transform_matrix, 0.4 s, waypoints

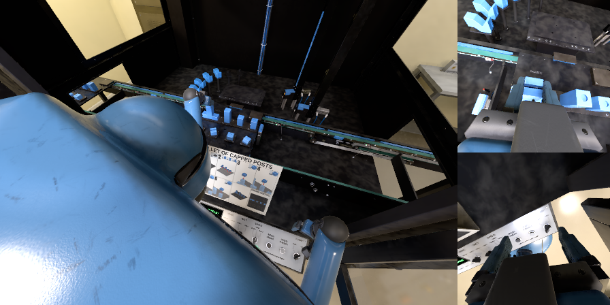R 407 -67 113, 8 2 -100, 26 -97 0, 94. L 502 772 287, 65 40 -65, 52 -85 -1, 37. Base. Head 51 53. Camera 77 58 854, 38 47 -80, 77 -63 0
right matrix: 0.962 0.259 0.083 0.407 0.258 -0.966 0.025 -0.067 0.086 -0.003 -0.996 0.113; gripper: 0.094
left matrix: 0.555 0.520 0.649 0.502 0.333 -0.854 0.399 0.772 0.762 -0.005 -0.648 0.287; gripper: 0.037
base: 0.000 0.000 0.000
head: 0.884 0.923

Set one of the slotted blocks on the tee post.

right matrix: 0.964 0.253 0.084 0.407 0.252 -0.967 0.025 -0.067 0.087 -0.003 -0.996 0.113
left matrix: 0.555 0.520 0.649 0.502 0.333 -0.854 0.399 0.772 0.762 -0.006 -0.647 0.287; gripper: 0.064
head: 0.877 0.923
